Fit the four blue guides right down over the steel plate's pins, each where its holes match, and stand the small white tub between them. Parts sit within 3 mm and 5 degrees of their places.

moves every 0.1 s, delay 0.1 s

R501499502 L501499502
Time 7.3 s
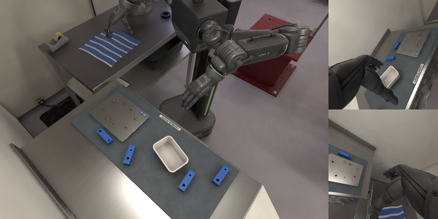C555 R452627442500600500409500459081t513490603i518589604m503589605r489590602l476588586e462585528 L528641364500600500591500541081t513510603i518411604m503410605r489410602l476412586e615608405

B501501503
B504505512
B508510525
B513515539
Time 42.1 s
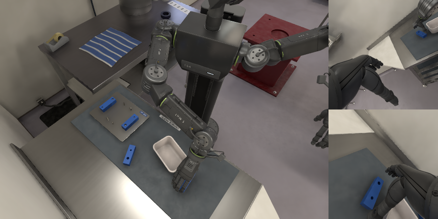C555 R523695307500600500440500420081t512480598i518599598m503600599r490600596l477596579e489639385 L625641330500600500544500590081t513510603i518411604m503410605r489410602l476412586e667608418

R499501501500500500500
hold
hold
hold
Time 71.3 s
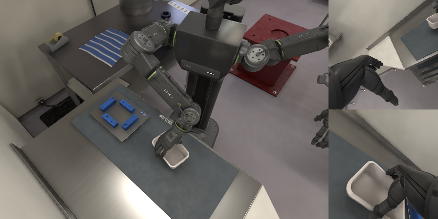C555 R503685334500600500418500443081t512481598i518588604m504590603r490587602l477585587e474605397 L625641330500600500544500590081t513510603i518411604m503410605r489410602l476412586e667608418

R447491546501495501500e453477538
R441495550501494501500e448482545
R438498553501494501500e443490551
R438501554501493501500e441498557
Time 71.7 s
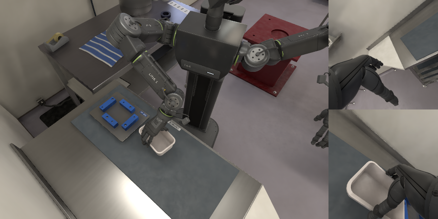C555 R489682347499600500421499439081t512481598i518588605m504590603r490587602l477585587e462599407 L625641330500600500544500590081t513510603i518411604m503410605r489410602l476412586e667608418

R437501556501493501500e443503564
R437501556501494501500t501508503e444510573
R438500557501494501500e443526584
R440500556501494501500e445545593
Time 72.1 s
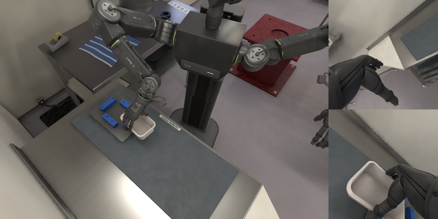C555 R465683367498600500427499432081t512482598i518588605m504590603r490587602l477585587e438601436 L625641330500600500544500590081t513510603i518411604m503410605r489410602l476412586e667608418

R444502551501494501500e455557593
R450505544501495501500e470561586
R463510533e484553563
R476513521501498501500e492540540
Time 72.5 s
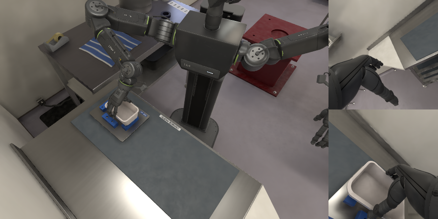C555 R448683384498600500432499427081t512483599i518588604m504590603r490587602l477585587e426620466 L625641330500600500544500590081t513510603i518411604m503410605r489410602l476412586e667608418

R488510511
hold
hold
R500500501
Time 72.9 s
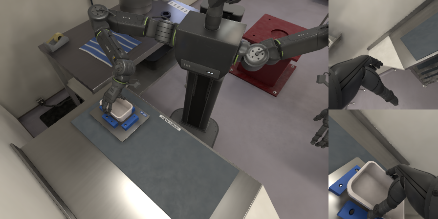C555 R443687388497600501433499426081t512483599i518588604m504590603r490587602l477585587e425626470 L625641330500600500544500590081t513510603i518411604m503410605r489410602l476412586e667608417

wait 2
R500501501
R500504501500500501500
R500509500e499506497
R500513501e499509497
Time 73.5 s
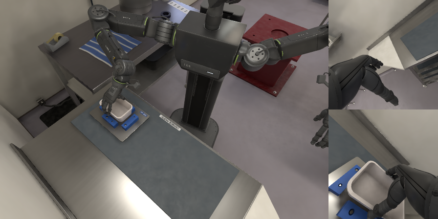C555 R443687388497600501433499426081t512483599i518588604m504590603r490587602l477585587e425626470 L625641330500600500544500590081t513510603i518411604m503410605r489410602l476412586e667608417

R500514500
R499513500
R499510500t501505502i499490503
R500508501
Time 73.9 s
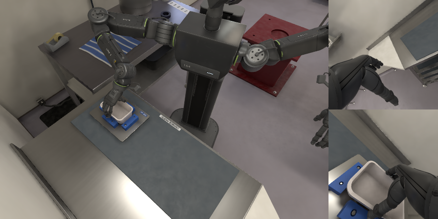C555 R443692387496600501433498426081t512483599i518588604m504590603r490587602l477585587e425628469 L625641330500600500544500590081t513510603i518411604m503410605r489410602l476412586e667609417

R500505502
hold
hold
hold
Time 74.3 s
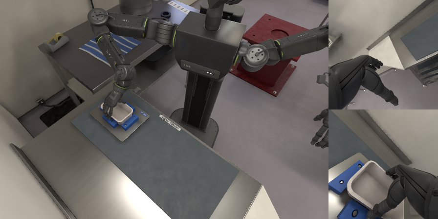C555 R443694387496600501433499426081t513482599i518588604m504590603r490587602l477585587e425629468 L625641330500600500544500590081t513510603i518411604m503410605r489410602l476412586e667608417

R501500501t500503501i500495501
Rt499500500i500499500
R501499501t500499500i500501500m500501500r500501500l500501499
R500498501t500498499i500501500m500502499r500502500l500502499
Rt501499499i500502499m500503498r500503500l500503498
R500496502t501499499i500503499m500504498r500504500l500503498
R500489502t500493495i500512493m500512494r500510495l500509494
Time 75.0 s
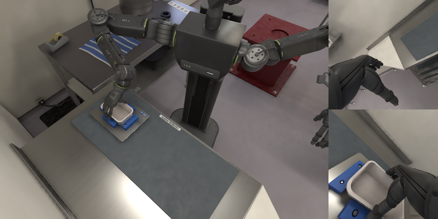C555 R443694387496600501433498426081t513478597i518590604m503592602r490589602l477587586e425629468 L625641330500600500544500590081t513510603i518411604m503410605r489410602l476412586e667608417

R500479502t500492494i500512492m500511494r500511494l499512491
R500467501i500511492m500509495r500513492l499510492
R501458502i500509493l499506494
R504449505t500500501i500504497m500502499r500505496
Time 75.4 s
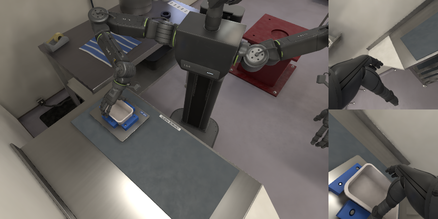C555 R443686387496600501433498426081t513471591i518603596m503604596r489603595l476599577e425627471 L625641330500600500544500590081t513510603i518411604m503410605r489410602l476412586e667608417

R508445509t499502502r500502498e503486510
R513448514l499502498e505477511
R515457517t500502501i500499500e508470512
R515472518e508474512
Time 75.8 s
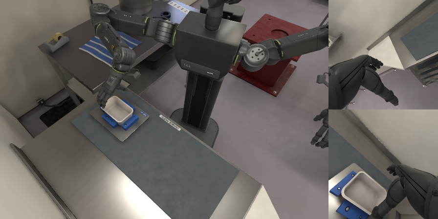C555 R446669390496600501433498426081t512473593i518606594m503605595r489606592l476600575e427621475 L625641330500600500544500590081t513510603i518411604m503410605r489410602l476412586e667608417

R512485516l500501499e507483511
R508494511e504491507
Re502496503
hold
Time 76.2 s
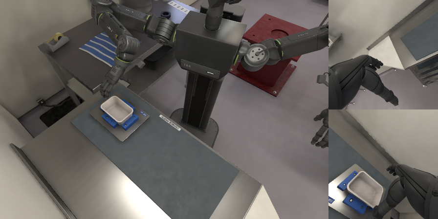C555 R450663395496600501433498426081t513474593i518605594m503605595r489606592l475602574e429617478 L625641330500600500544500590081t513510603i518411604m503410605r489410602l476412586e667608417

hold
hold
hold
hold
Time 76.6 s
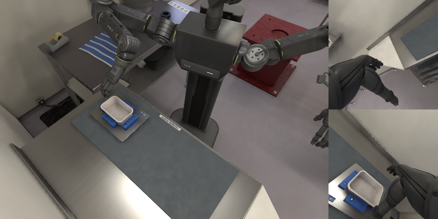C555 R450663395496600501433498426081t513474593i518605594m503605595r489606592l475602574e429617478 L625641330500600500544500590081t513510603i518411604m503410605r489410602l476412586e667608417

hold
hold
hold
hold
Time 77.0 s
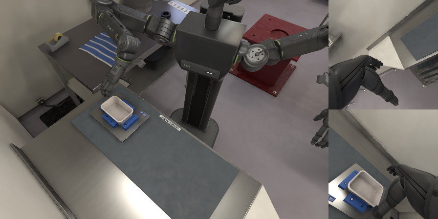C555 R450663395496600501433498426081t513474593i518605594m503605595r489606592l475602574e429617478 L625641330500600500544500590081t513510603i518411604m503410605r489410602l476412586e667608417

done
